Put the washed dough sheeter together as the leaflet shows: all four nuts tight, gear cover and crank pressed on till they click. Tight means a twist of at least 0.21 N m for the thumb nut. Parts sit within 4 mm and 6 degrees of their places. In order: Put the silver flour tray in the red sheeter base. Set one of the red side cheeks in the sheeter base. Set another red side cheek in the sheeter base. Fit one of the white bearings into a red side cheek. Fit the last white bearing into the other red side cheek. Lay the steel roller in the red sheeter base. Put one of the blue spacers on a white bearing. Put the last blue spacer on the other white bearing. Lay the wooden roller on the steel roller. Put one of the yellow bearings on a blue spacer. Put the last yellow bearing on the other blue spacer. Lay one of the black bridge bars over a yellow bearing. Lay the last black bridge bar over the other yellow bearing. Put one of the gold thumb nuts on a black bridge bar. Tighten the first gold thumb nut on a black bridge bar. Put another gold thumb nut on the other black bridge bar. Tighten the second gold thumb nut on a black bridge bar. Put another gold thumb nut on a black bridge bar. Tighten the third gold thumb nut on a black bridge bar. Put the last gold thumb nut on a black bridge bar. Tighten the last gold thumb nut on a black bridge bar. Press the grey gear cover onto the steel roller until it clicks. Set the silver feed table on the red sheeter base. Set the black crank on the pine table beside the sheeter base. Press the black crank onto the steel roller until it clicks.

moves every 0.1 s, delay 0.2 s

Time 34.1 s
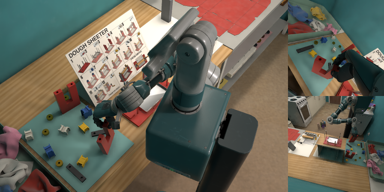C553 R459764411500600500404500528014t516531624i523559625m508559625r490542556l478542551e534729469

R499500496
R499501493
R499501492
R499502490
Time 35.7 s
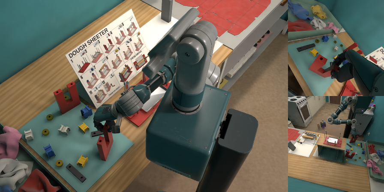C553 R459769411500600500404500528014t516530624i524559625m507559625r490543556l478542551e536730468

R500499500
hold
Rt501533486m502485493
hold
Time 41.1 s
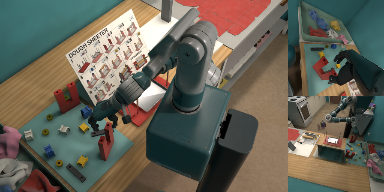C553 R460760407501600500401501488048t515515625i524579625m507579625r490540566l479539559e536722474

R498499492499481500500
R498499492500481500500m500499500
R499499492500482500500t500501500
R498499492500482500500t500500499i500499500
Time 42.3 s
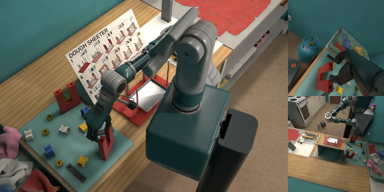C553 R457760400500600500438500421046t515516625i524577625m506577625r490540566l479539559e527712479

R499499493500481500500
R499500494500483500500
R500502494500485500500
R500507496500491500500
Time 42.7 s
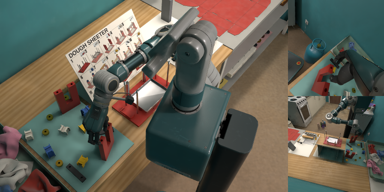C553 R457760398500600500461500408045t515517625i524577625m506577625r490540566l479539559e522712478

R500512497500496500500
R500510498
R501504498
hold
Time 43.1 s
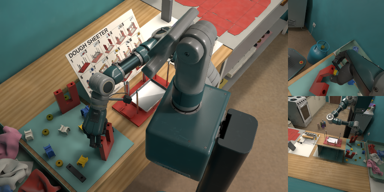C553 R456763397500600500471500404045t515517625i524577625m506577625r490540566l479539559e519713477

hold
R500500499
R500501499
R500503499
R501505499
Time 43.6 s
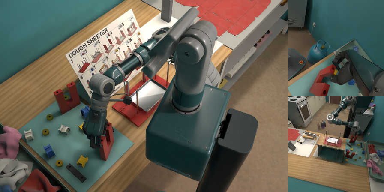C553 R456763397500600500471500404045t515517625i524577625m506577625r490540566l479539559e519713476

R501507498
R501508498
R500508498
R500507499
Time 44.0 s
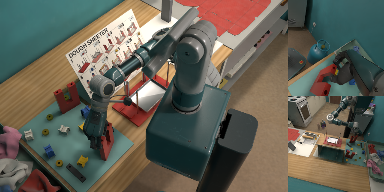C553 R457766397500600500471500404045t515517625i524577625m506577625r490540566l479539559e519714476

R500505499
R500504499501500499500
hold
R500500498
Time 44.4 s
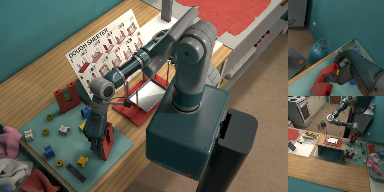C553 R456768397500600500471500404045t515517625i524577625m506577625r490540566l479539559e520715475

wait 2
Rt500503500i500497500m500497500
Rt500505500i500495500m500495500
Rt500505500m500495500
Rt500505500i500495500m500495500
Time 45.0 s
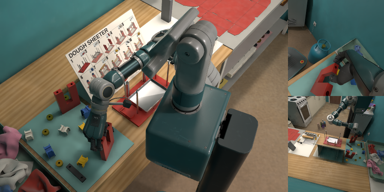C553 R456769397501600501471501404044t515517625i524576625m506576625r490540566l479539559e519715475

Rt500500499i500495500m500495500
Rt500499500i500495500m500495500
Ri500495500m500495500
Rt500507499i499498499m500497499
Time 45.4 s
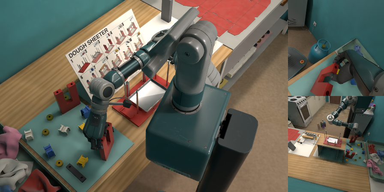C553 R456769397501600501471501404034t515521625i524570625m506570625r490540566l479539559e519715475

Rt502523494i498491497m499491496r500501498l500500498
Rt503536488i498485495m499485493r500500497
Rt504538485i498482494m499483492r500500497l500500497
Rt504538486i498481494m499481492r500500497
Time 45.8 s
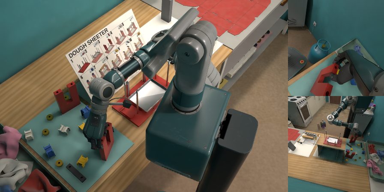C553 R456769397501600501471501404030t515522624i523567625m506567625r490540566l479539559e519715475

Rt504538485i498480493r500500497l501501498
Rr500500497l501501498
Rr500500497l500501498
hold
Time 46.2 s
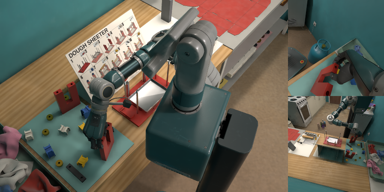C553 R456769397501600501471501404028t515523624i524566625m505566625r490540562l479540556e519716475

R501498499r500501497l500500498
R501496499
R501493499t503538485l500501498
R500489499t505537485i494471490m501494499r500501499
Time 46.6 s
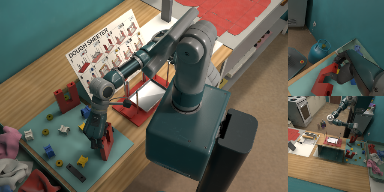C553 R457769397501600501471501404022t515526624i526568625m505558622r490541558l479541553e519715475

R500487499
R500486499t506536484i492470489m501495499r500501499l500500499
R501486499t510535484i488471488m500494497r499501499
R501488499
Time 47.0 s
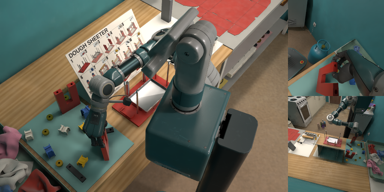C553 R456765397501600500471501404016t510530623i533566626m506556623r490542557l478542551e519714476

R500492499t515533485i484472488m499492497r500501499
Rt516533485i484471487e499496502
R500497498t517534484i485470486r500501500
Rm501495497
